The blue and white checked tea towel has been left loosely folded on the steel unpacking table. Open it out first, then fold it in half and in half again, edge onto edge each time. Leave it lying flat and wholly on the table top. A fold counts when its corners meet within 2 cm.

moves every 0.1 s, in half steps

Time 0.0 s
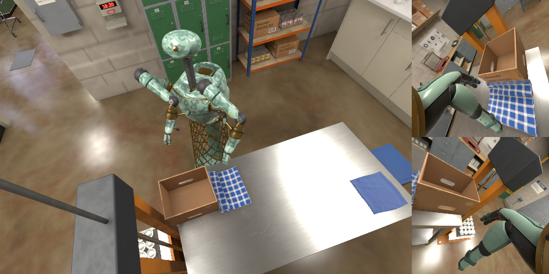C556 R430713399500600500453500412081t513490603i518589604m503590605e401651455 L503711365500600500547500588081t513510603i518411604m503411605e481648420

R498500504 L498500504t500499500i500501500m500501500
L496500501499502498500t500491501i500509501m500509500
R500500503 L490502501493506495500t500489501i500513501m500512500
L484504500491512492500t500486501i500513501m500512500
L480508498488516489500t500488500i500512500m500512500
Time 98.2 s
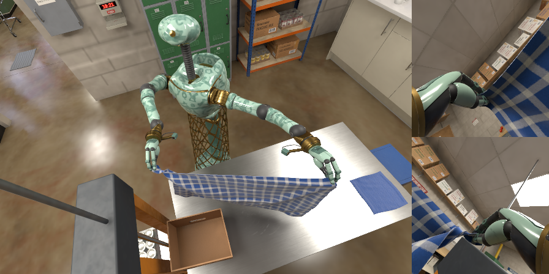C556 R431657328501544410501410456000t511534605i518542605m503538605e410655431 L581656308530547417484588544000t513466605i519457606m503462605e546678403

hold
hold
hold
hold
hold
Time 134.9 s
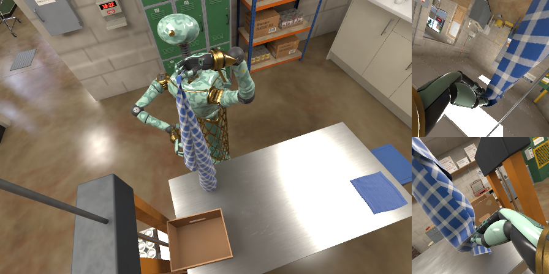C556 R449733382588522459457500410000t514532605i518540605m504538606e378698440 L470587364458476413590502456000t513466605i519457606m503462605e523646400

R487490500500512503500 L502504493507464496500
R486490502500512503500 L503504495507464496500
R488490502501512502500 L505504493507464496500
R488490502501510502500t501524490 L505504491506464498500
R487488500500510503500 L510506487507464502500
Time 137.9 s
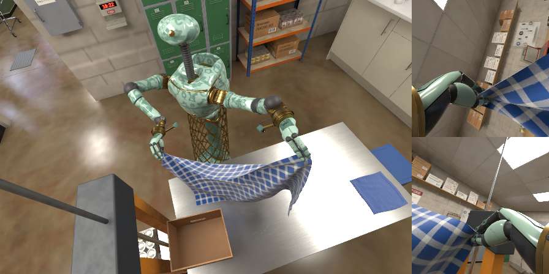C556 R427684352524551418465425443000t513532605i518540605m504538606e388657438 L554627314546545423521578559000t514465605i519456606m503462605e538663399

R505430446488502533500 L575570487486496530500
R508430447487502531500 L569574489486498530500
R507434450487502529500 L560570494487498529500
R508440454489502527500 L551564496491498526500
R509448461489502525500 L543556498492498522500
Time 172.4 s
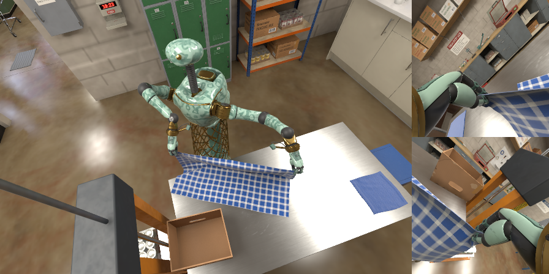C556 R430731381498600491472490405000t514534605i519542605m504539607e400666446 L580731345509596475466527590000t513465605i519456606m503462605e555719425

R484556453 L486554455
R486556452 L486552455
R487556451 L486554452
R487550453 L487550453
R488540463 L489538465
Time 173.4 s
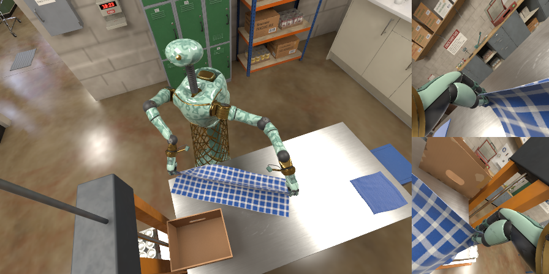C556 R426750363498599490472490405000t514534605i519542605m504539607e403683431 L576750327509596475466527590000t513465605i519456606m503462605e552715413

hold
hold
hold
L495498507
R498500504 L494498508
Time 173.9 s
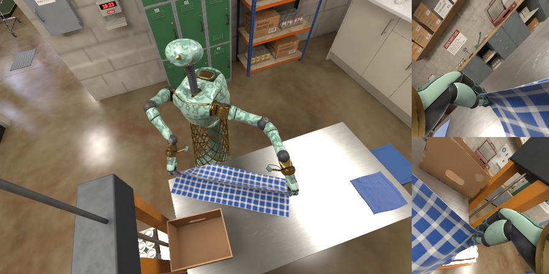C556 R426750363498599490472490405000t514534605i519542605m504539607e403683431 L576750327509596475466527590000t513465605i519456606m503462605e552715413

hold
hold
hold
hold
hold
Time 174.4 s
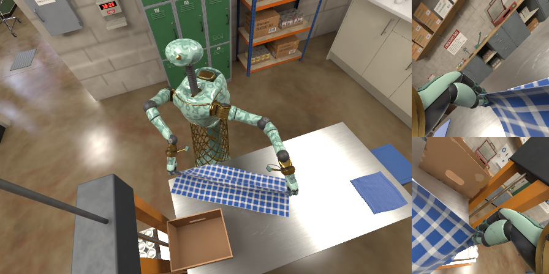C556 R426750363498599490472490405000t514534605i519542605m504539607e403683431 L576750327509596475466527590000t513465605i519456606m503462605e552715414

hold
hold
hold
hold
hold
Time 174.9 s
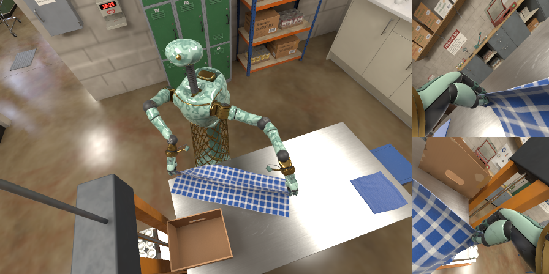C556 R426750363498599490472490405000t514534605i519542605m504539607e403683431 L576750327509596475466527590000t513465605i519456606m503462605e552715414

hold
hold
hold
hold
hold
hold
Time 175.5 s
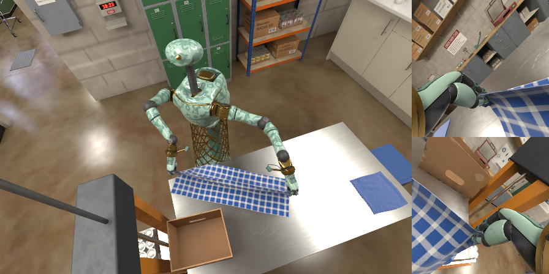C556 R426750363498599490472490405000t514534605i519542605m504539607e403683431 L576750327509596475466527590000t513465605i519456606m503462605e552715414

R496516495 L493514495
R493532485 L490532485
R491548474 L488548473
R489558468 L487556469
R490554472498500501500 L489550475
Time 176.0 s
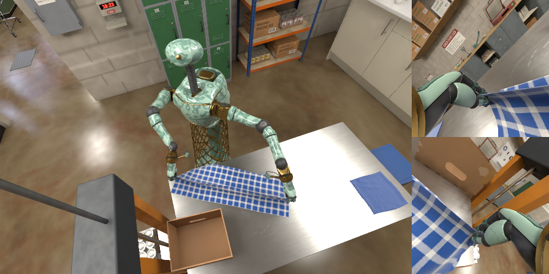C556 R424760357498600491472490405000t514534605i519542605m504539607e405692426 L574761320509596475466527590000t513465605i519456606m503462605e548712405

R492546481 L492540484
R494542487 L489534491499498498500
R494536490 L488532495
R496530493 L487528497
R496524495 L490522501
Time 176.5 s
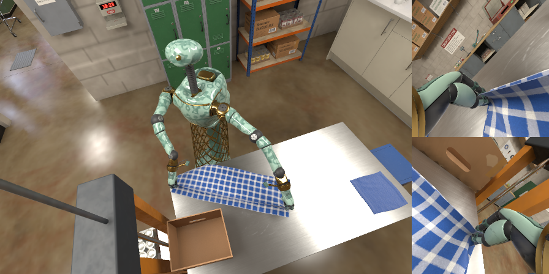C556 R422771351497599490472490405000t514534605i519542605m504539607e408704423 L573771314510596474466528590000t513465605i519456606m503462605e538717394

R497516500 L491514505
L492506509
hold
hold
hold
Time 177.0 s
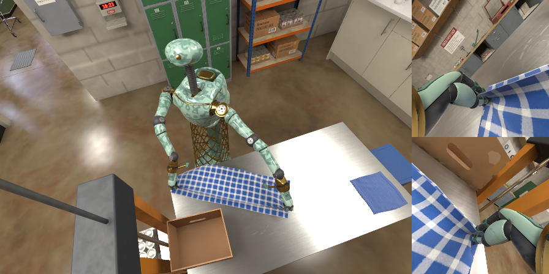C556 R422773350497599490472489405000t514534605i519542605m504539606e409706423 L573773314510596474466528590000t513465605i519456606m503462605e535721392

hold
hold
L495500509
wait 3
L495496507
hold
hold
L495498509
hold
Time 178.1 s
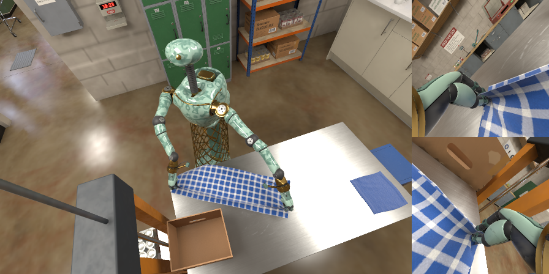C556 R422773350497599490472489405000t514534605i519542605m504539606e409706423 L573773314510596474466528590000t513465605i519456606m503462605e534722392

L494496508
hold
hold
hold
Rt501520491i497486494m500493495 Lt502480491i497516493m501506496
Rt500509496i498496498m500501498 Lt501491496i498507497m500498499
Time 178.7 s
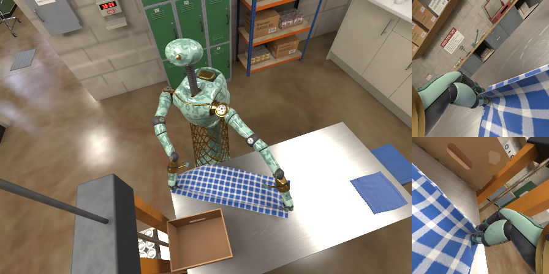C556 R422773350497599490472489405000t514534605i519542606m503539606e409706423 L573773314510596475466527590000t513465605i519456606m503462605e535721392

Rt499494499i499509500m500513499 Lt500507499i499493499m501490499
Rt499487500i500514500m500517500 Lt500514500i500488499m501485500
Rt500485500i499516500m501516500 L495496509t501516500i499485499m501487499
R498498507t500490500i500511499 Lt500511500i500490500m500488500
Rt500496500i500504499m500504500 Lt500506500i500497500m500494500
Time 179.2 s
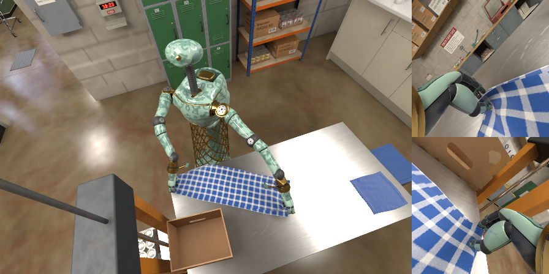C556 R422774350497599490472490405023t513521604i518558606m504557605e409706423 L573773314510596474466527590021t513477604i518442605m503445604e535721392

Lt500504500m500497501
Ri500499500
hold
hold
Lt500502501
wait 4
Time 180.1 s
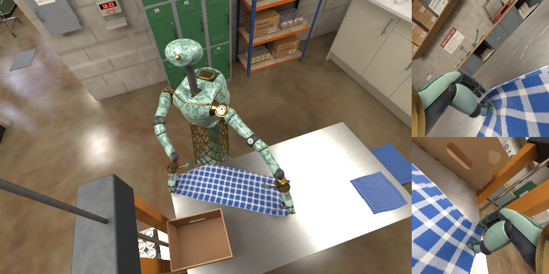C556 R422774350497599490472489405025t513520604i518557605m503558605e409706423 L573773314510596474466527590025t513479604i518442605m503442605e535721392

R499498508
R499498511
hold
hold
hold
R498486504 L492486509
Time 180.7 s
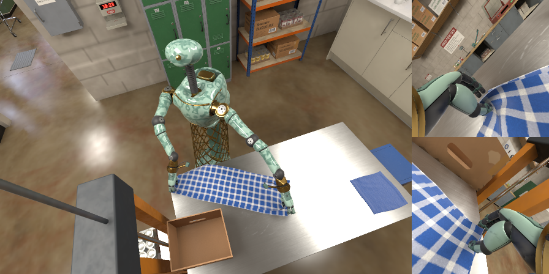C556 R422773351497599490472490405025t513520604i518557605m503558605e408706423 L573773314510596475466527590024t513479604i518442605m503442605e535721392

R498472501 L492474509
R498462501 L492460509497500500500t500500501
R500456503 L492450512t500499500
R505452506497502500500 L492446522500504500500t500498500
R511452507496504501500 L489448530500510500500
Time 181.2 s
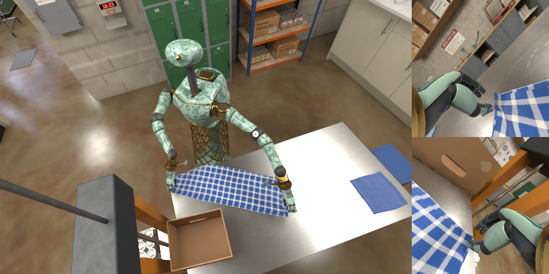C556 R422763349497599489471489405025t513520604i518557605m503558605e408699424 L572763315510596474467527590025t513480605i518442605m503442605e542711397

R520456512493504504500 L486456543497514500500
R537468519488506505500 L482466562496522501500e552540584
R549476524485508504500e523494499 L480470576497530500500
R553480526485508504500e519506497 L484472584497532497500
R549482524485508504500e522512495 L482478578496532498500
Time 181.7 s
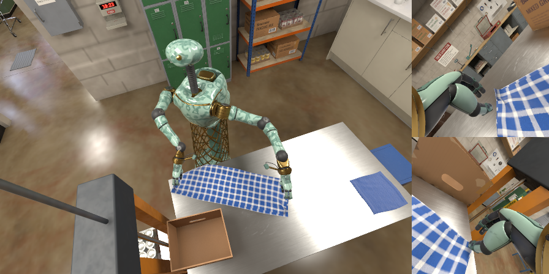C556 R433754353492597479466478409025t513520604i518557605m503558605e412693425 L569755330504595470487530595024t513479605i518442605m503442605e553721419

R539486522488508505500e522514495 L484482565497528500500
R530490517491506502500e519516495 L487486550500522500500
R523494512493504501500e517514496 L491488536500518500500
R516496510496502501500e516510497 L495492525499512498500
L496496514
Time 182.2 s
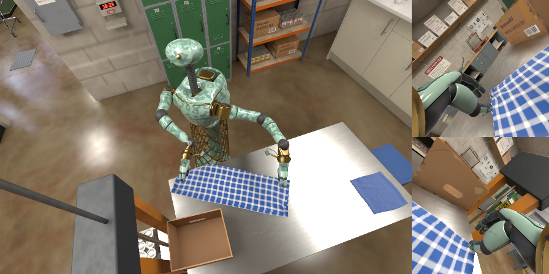C556 R441751356488595472462469413025t513520604i518557605m503558605e415695424 L567752342499595469504531595024t513479605i518442605m503442605e554725430

L498498507500502500500
L498498504
hold
hold
R498498504
R497498503 L500500503
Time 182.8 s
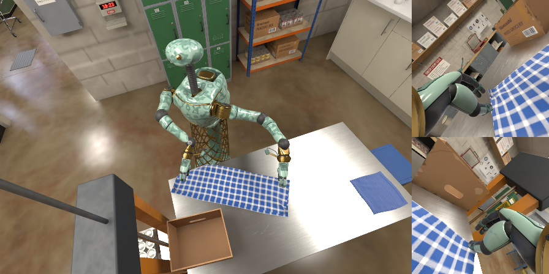C556 R442751356488595472462469413025t513520604i518557605m503558605e415695424 L567751343499595469506532595024t513479605i518442605m503442605e554725430

hold
hold
hold
R498508504e509516498 L498504504e501502492
R498522504e509530498 L498520504e501516492
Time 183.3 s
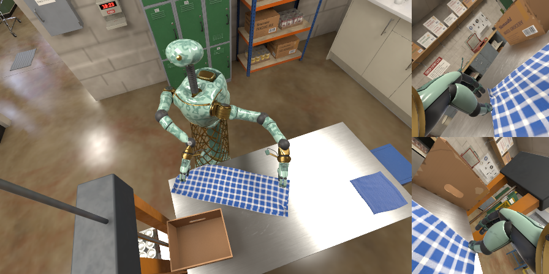C556 R442753356488595472462469413025t513520604i518557605m503558605e415696424 L567753342499595469506531595024t513479605i518442605m503442605e554726430

R498536504e509544498 L497536503e499534493
R500548503e509552498 L497546503e499544493
R500554503e510556497 L498552504e499546493
R498548504e509552498 L498548504e499544493
R497542505e507548499 L498542504e499542493
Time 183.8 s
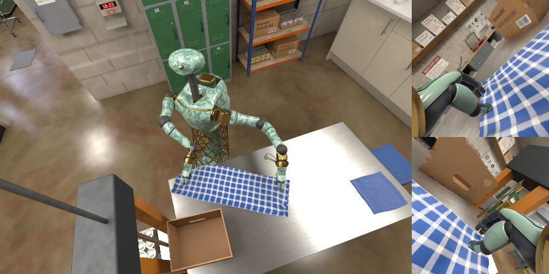C556 R442766355488595472462469413025t513520604i518557605m503558605e416709424 L567766342498595469506531595024t513479605i518442605m503442605e554737430

R497534505e506544501 L497534505e499540493
R498520504e506534501 L497520505e501532492
hold
hold
hold
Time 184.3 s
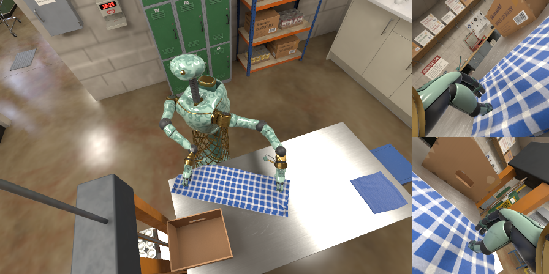C556 R442770355488595472462469413025t513520604i518557605m503558605e415714424 L567770343499595469506532595024t513479605i518442605m503442605e554744430

hold
hold
Le502490493
Le506474498
Le509462498
Le507460496
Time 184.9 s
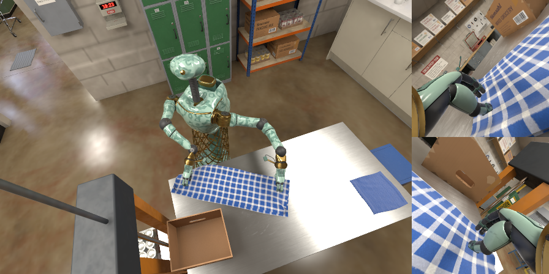C556 R442770355488595472462469413025t513520604i518557605m503558605e416714424 L567770343498595469506531595024t513479605i518442605m503442605e556739431

Le506458492
Le503462495
Le502466490
Le503470487
Re509504498 Le498472486
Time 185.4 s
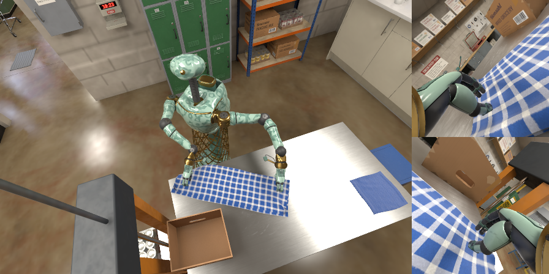C556 R442770355488595472462469413025t513520604i518557605m503558605e416714424 L567770343499595469506531595024t513479605i518442605m503442605e557728431

Le497472487
Le497476484
L497500503501500502500e496480485
Le496482483
Le496484485
